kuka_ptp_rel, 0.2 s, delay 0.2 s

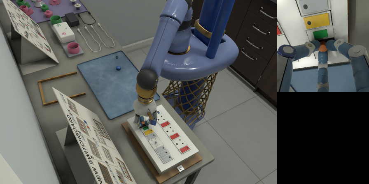R joints -45 42 -8 84 7 54 77, 468 348 77, 0 0 -100, 76 -65 0, 10, tips 0 -14 147, 12 7 146, -10 6 146. Torso joints 523. Base. Camera 816 844 927, -36 -57 -74, -87 49 5

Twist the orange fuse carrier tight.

PTP_REL {A1 -0.33, A2 0.03, A3 -0.51, A4 -0.02, A5 0.43, A6 0.08, A7 1.92}
GRIP(0.0)
